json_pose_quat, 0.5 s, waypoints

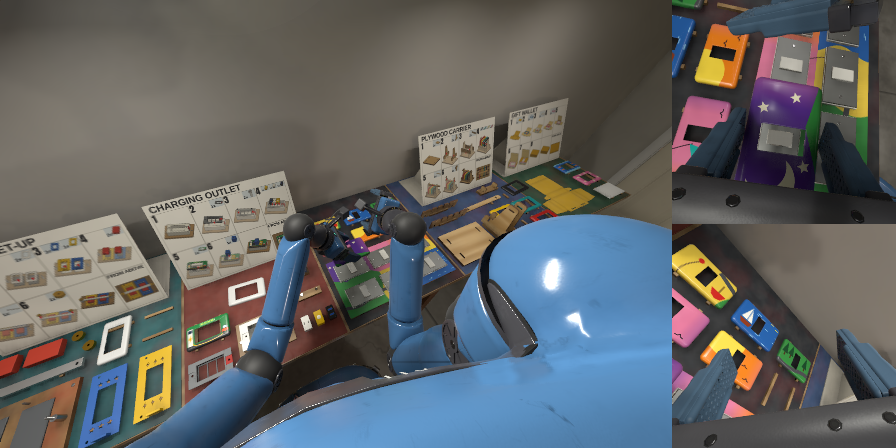R 502 -332 220, 83 -13 -55, 43 -48 76, 94. L 439 -231 143, 1 -64 -77, -100 0 0, 69. Base. Camera 100 -31 728, 59 -26 -77, -41 -91 0
{"right": {"position": [0.502, -0.332, 0.220], "rotation": [0.289, 0.775, 0.418, 0.377], "gripper": 0.094}, "left": {"position": [0.439, -0.231, 0.143], "rotation": [0.240, 0.665, -0.663, 0.244], "gripper": 0.069}, "base": [0.000, 0.000, 0.000]}

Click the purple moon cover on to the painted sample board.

{"left": {"position": [0.438, -0.240, 0.087], "gripper": 0.056}}
